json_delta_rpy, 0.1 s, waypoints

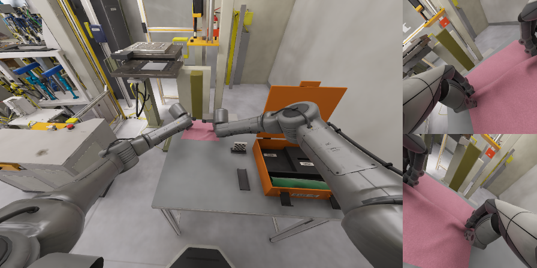R 805 -49 835, 3 0 -100, 100 -7 2, 0, tips 18 45 130, 24 60 134, 7 59 133, -11 60 132. L 825 142 837, 2 0 -100, -100 7 -2, 5, tips 16 -38 135, 25 -59 136, 7 -59 136, -11 -59 132. Base. Camera 138 6 1450, 71 4 -70, 6 -100 0

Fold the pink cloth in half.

{"right": {"position": {"x": -0.3, "y": -0.2, "z": 0.0}, "rotation": {"roll": -0.5, "pitch": 0.6, "yaw": 0.4}, "thumb": {"thumb_x": 0.0, "thumb_y": 9.8, "thumb_z": -3.3}, "index": {"index_x": -1.7, "index_y": -9.2, "index_z": -3.9}, "middle": {"middle_x": -0.2, "middle_y": -4.0, "middle_z": -1.9}, "ring": {"ring_x": 0.0, "ring_y": -2.1, "ring_z": 0.0}}, "left": {"position": {"x": 0.2, "y": 0.5, "z": -2.7}, "rotation": {"roll": 0.0, "pitch": -0.3, "yaw": 0.6}, "grip": 0.00, "thumb": {"thumb_x": 1.0, "thumb_y": -9.0, "thumb_z": -1.0}, "index": {"index_x": 0.0, "index_y": 7.0, "index_z": -1.0}, "middle": {"middle_x": 0.0, "middle_y": 6.0, "middle_z": -1.0}, "ring": {"ring_x": 0.0, "ring_y": 6.0, "ring_z": 0.0}}, "base": {"forward": 0.8, "left": 0.0, "turn_left": 0.0}}
